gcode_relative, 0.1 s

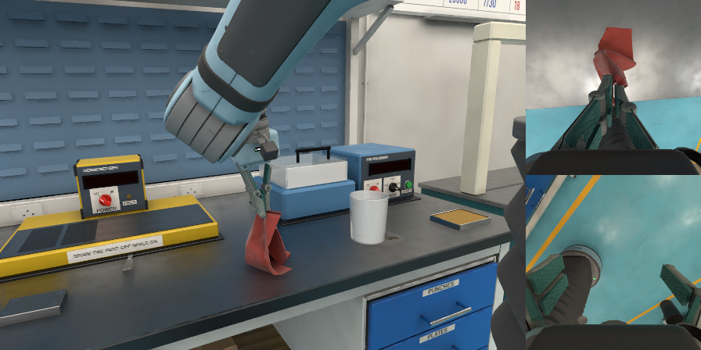R 521 -388 269, 0 0 -100, 0 -100 0, 120. L 416 478 141, 14 -3 -99, 69 -71 12, 2. Camera -171 233 339, 90 37 -21, 37 -93 -4

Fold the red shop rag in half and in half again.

T2 G91 G1 X-7.6 Y7.3 Z-10.0 A-1.2 B-0.3 C-0.1 S0.0
